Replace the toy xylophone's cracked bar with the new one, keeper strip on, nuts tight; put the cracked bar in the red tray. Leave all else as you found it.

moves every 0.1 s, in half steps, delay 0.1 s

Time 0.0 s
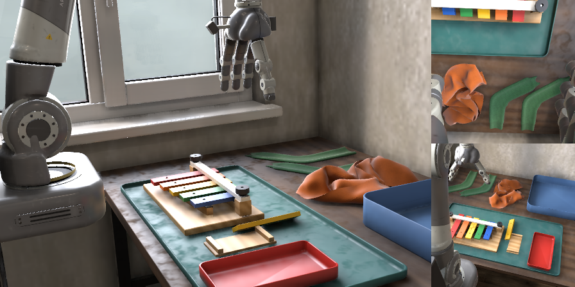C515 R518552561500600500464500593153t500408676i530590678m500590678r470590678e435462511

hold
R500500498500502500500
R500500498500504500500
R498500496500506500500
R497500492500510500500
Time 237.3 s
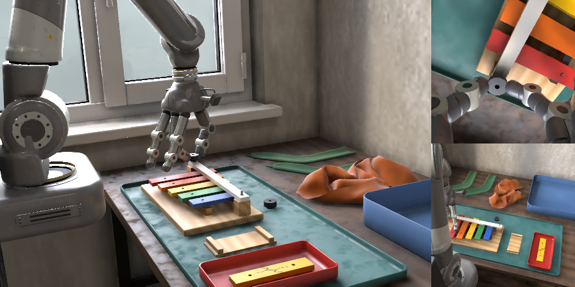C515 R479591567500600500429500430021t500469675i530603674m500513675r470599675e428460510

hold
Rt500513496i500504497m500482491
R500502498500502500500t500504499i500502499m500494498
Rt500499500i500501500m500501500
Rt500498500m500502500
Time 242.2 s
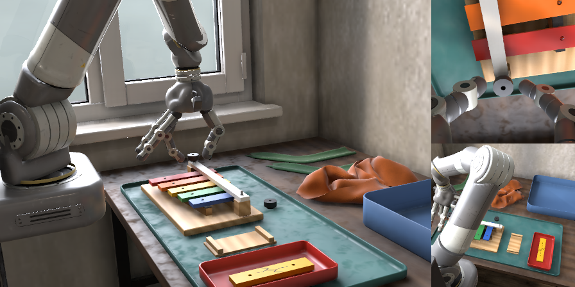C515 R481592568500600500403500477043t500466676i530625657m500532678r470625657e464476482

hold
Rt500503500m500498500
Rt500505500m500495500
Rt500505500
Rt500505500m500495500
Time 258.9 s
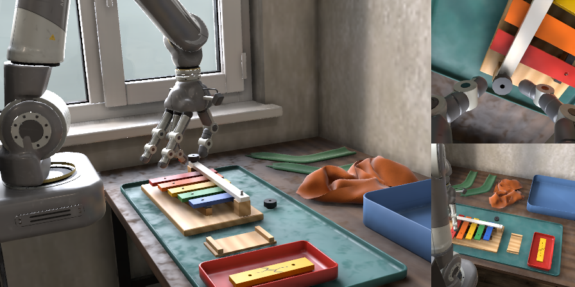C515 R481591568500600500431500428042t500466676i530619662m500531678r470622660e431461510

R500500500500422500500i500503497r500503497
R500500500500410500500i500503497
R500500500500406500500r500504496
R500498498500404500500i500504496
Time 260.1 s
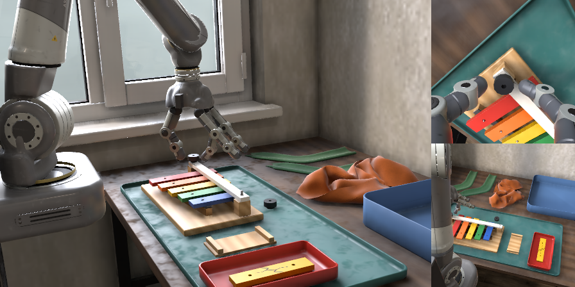C515 R481591567500600500597500474042t500466676i530622659m500531678r470622660e433461507

R500498498500400500500
R500500498500400500500
R500502502500402500500
R500500500500402500500
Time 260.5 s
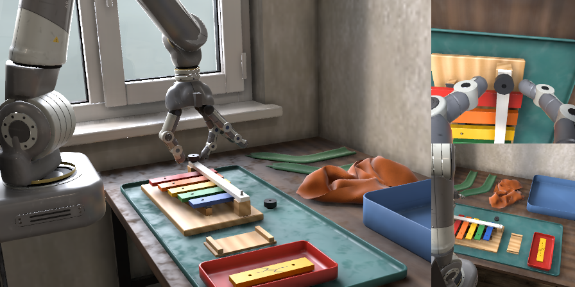C515 R481591567500600500582500557042t500466676i530622659m500531678r470622660e436461504

R500498500500402500500e521506483
R498500500498400500500
R500500500498400500500
R500500500500402500500
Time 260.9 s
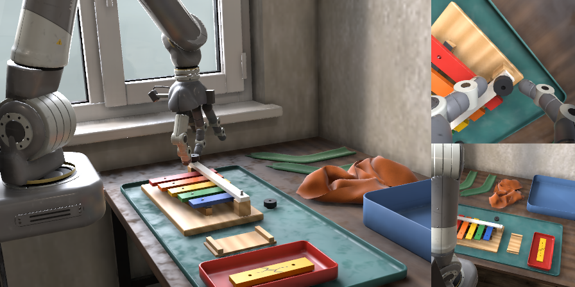C515 R481591568500600500519500598042t500467676i530622659m500531678r470622660e441463501

R500500500500402500500e532512472
R500500498500402500500
R502500500500402500500
R500500500500402500500
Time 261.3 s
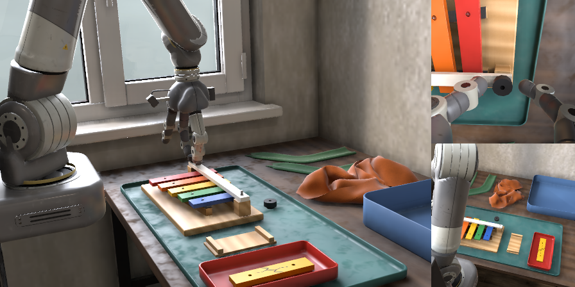C515 R481591568500600500446500584042t500467676i530622659m500531678r470622660e448466494

R500500498500400500500
R500500498500400500500
R500500500498402500500
R502500502498410500500
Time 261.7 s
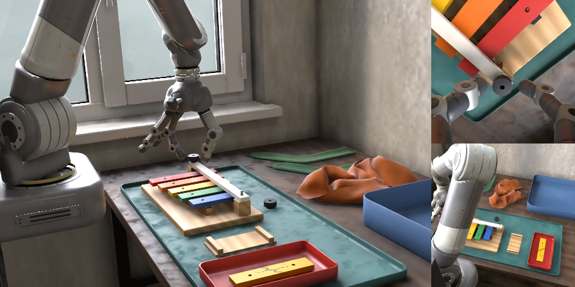C515 R481591568500600500403500523042t500467676i530622659m500531678r470622660e457471487

R500500502500428500500
R500500500500454500500
R500500500500480500500
hold
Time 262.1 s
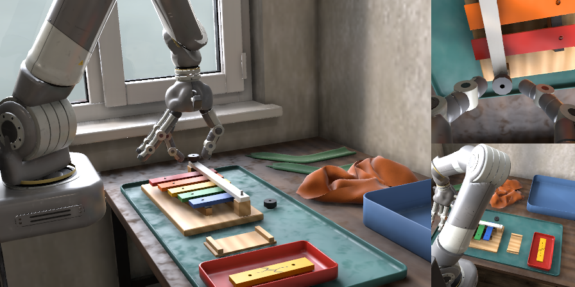C515 R481591568500600500403500476042t500467676i530622659m500531678r470622660e462474484

R500500500500500500500
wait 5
R498502500
hold
R500500500
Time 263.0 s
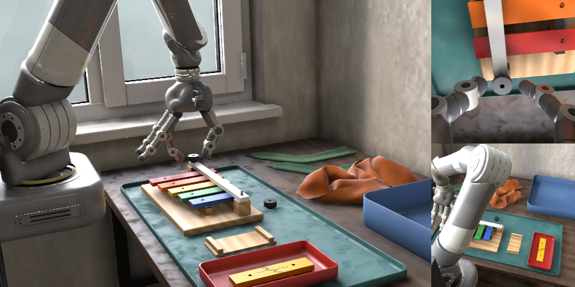C515 R481591568500600500403500475042t500467676i530622659m500531678r470622660e462474484

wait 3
R502502498t500503500i500503497m500497500r500503497
Rt500506500m500495500
Rm500495500
Rt500506500i500503497m500495500
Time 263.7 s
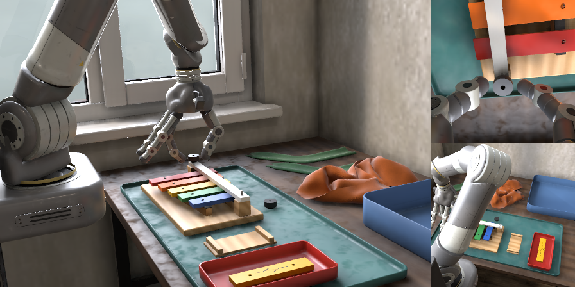C515 R481592568500600500403500475035t500470676i530621660m500528678r470621660e462474484

Rt500506500m500495500
Rt500506500m500495500
Rt500506500m500495500
Rt500500499m500495500
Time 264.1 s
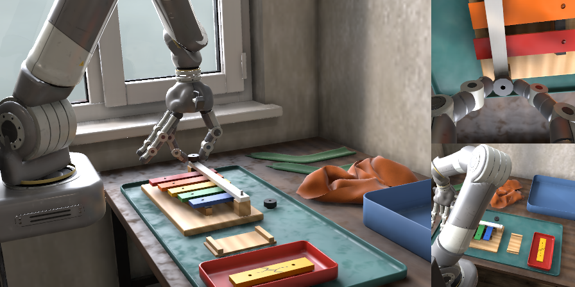C515 R481592568500600500403500475024t500475677i530621661m500523678r470621660e462474484

Rt500506498i500503497m500491497r500503498
Rt500514495i500499500m500481492r500499501
R500500500500502500500t500521492i500496503m500472487r500495504
R500500500500516500500i500494505r500492506
R500498502500534500500t500521492i500495504m500472488r500492506
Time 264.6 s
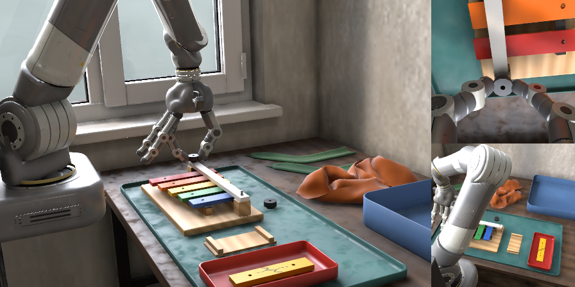C515 R481592568500600500403500476021t500476676i530616665m500521678r470620661e462474484

R500498500500558500500i500496502r500492506
R500500500500580500500t500520492i500497502r500492505
R500500500500590500500i500498501r500492505
R500498500500590500500i500494503m500471487r500493504
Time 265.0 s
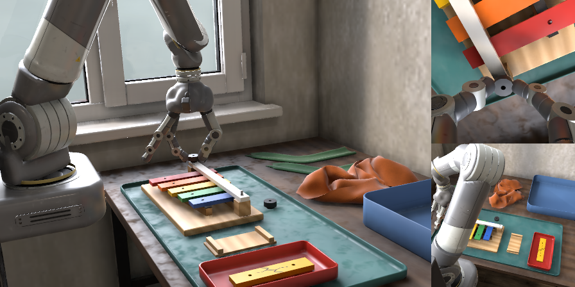C515 R482592568500600500404500527021t500477676i530609669m500521678r470608669e455469489

R500498500500590500500i500495503r500492504e464480526
R500498500500590500500i500494503r500493504
R500498500500590500500i500494503r500494503
R500498500500590500500r500495502
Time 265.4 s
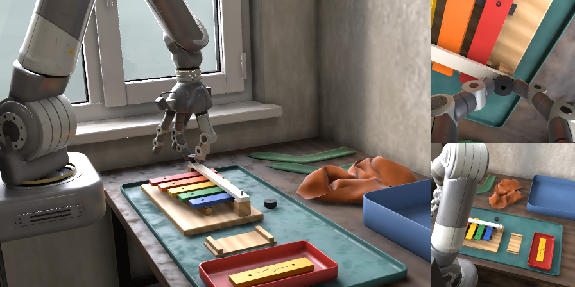C515 R482592568500600500443500582021t500477676i530603673m500521678r470600674e447465495

R500498500500590500500i500495502
R500498500500590500500i500496502r500497501
R500498500500590500500i500496502
R500498500500590500500e481494517
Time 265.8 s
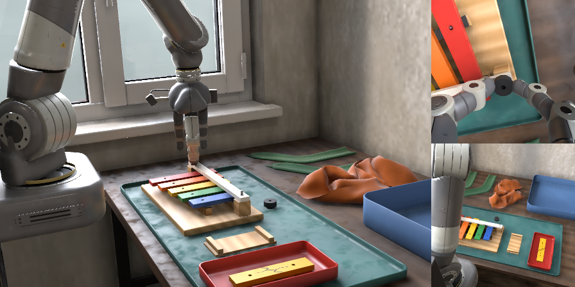C515 R482592568500600500501500600021t500477676i530597675m500521678r470596676e442463500

R500498500500590500500
R500498500500590500500
R500498500498590500500
R500498498500590500500
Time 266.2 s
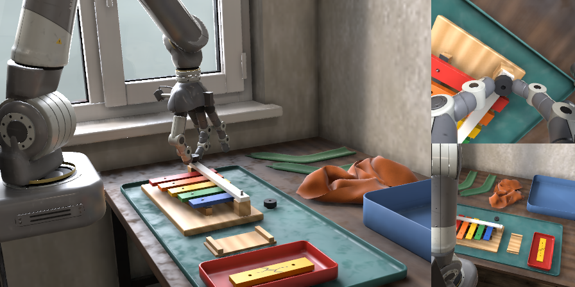C515 R482592568500600500565500576021t500477676i530595676m500521678r470595676e437462504

R500498498500590500500
R500498500500590500500
R500500500500590500500
R500498498500590500500
